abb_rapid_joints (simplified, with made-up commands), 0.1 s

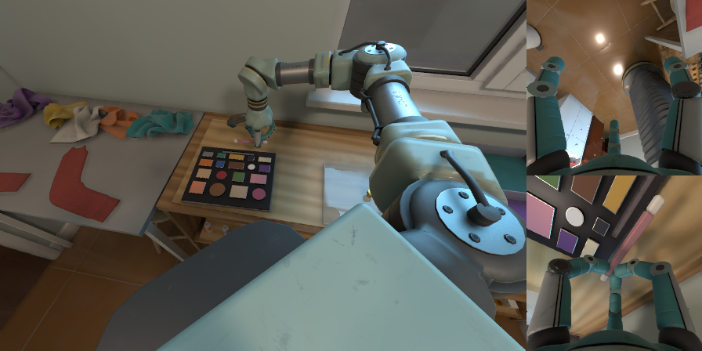R joints 87 48 -100 89 -121 95 -128, 526 -323 76, -2 -3 -100, 77 -64 0, 6, tips 0 -16 133, 6 6 131, -6 6 132. L joints 131 70 -111 86 -131 139 -83, 426 511 342, -1 0 -100, 70 -71 0, 142, tips 0 82 147, 71 -41 147, -71 -41 147. Torso joints 355. Base. Head -34 54. Camera 87 -39 599, 48 -33 -81, -56 -83 0
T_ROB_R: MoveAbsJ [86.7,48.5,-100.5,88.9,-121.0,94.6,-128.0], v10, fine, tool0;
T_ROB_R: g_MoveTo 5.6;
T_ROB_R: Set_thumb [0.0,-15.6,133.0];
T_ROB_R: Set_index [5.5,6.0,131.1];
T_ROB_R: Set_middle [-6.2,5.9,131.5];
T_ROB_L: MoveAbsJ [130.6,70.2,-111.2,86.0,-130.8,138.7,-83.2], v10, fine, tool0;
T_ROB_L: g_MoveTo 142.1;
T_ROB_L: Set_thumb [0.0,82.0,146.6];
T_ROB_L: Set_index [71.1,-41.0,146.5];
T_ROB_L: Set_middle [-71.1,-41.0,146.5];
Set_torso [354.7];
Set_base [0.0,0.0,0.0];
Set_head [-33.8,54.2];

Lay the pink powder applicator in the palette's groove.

T_ROB_R: MoveAbsJ [83.8,41.6,-99.8,83.3,-121.2,92.9,-124.6], v300, fine, tool0;
T_ROB_R: g_MoveTo 0.0;
T_ROB_R: Set_thumb [0.0,-4.4,125.8];
T_ROB_R: Set_index [-3.3,-2.8,122.7];
T_ROB_R: Set_middle [-0.2,-4.1,124.5];
T_ROB_L: MoveAbsJ [130.7,70.2,-111.2,86.1,-130.9,138.8,-83.2], v10, fine, tool0;
Set_base [-0.2,-0.1,0.0];
